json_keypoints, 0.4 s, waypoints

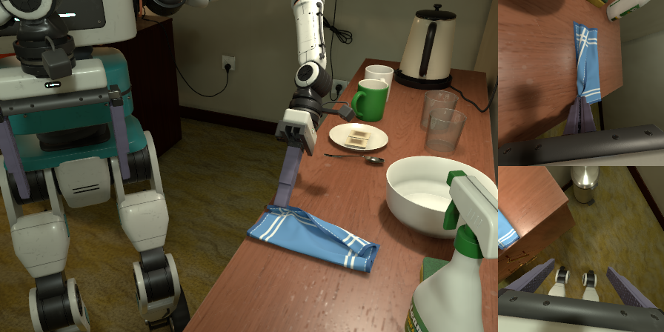R 441 3 967, 0 0 -100, 0 -100 0, 128. L 423 350 821, 52 -49 -70, 51 -48 72, 2. Camera 1045 34 1315, -80 32 -51, 37 93 0
{"right": {"points": [440.5, 2.7, 1086.8, 440.5, 76.7, 966.8, 440.5, -71.3, 966.8]}, "left": {"points": [360.6, 409.6, 904.6, 428.5, 345.1, 828.9, 417.4, 355.5, 813.1]}}

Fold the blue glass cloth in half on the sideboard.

{"left": {"points": [355.8, 417.0, 907.4, 424.0, 352.4, 831.9, 412.3, 363.3, 815.5]}}
